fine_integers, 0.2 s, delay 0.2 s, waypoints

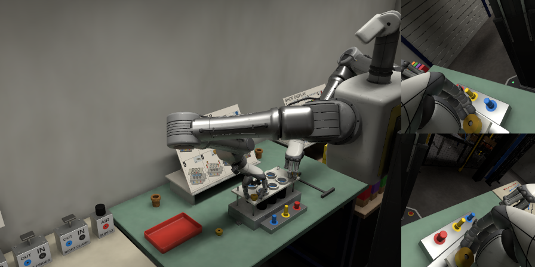R 400 -135 144, 1 1 -100, -35 94 0, 33, tips 15 26 134, 26 75 136, 7 75 135, -10 44 68. L 402 124 146, 0 2 -100, 50 86 1, 33, tips 15 -26 134, 25 -75 136, 7 -75 136, -11 -44 71. Base. Camera -432 1122 1016, 69 -59 -42, -66 -75 -1
39957,-13535,14426,-5584,30848,85,3258,1452,2586,13396,2579,7465,13569,661,7464,13533,-1041,4357,6833,40229,12449,14646,-8155,-30278,-263,3316,1451,-2598,13429,2544,-7527,13593,669,-7540,13551,-1103,-4362,7071,0,0,0

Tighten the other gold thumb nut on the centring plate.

39881,-13392,14563,-12742,28710,-9,3155,1444,2594,13401,2580,7353,13567,709,7466,13548,-1041,4343,7109,39873,12311,14640,4009,-31157,44,3313,1426,-2557,13441,2553,-7608,13565,667,-7540,13479,-1108,-4405,7028,-19,8,2
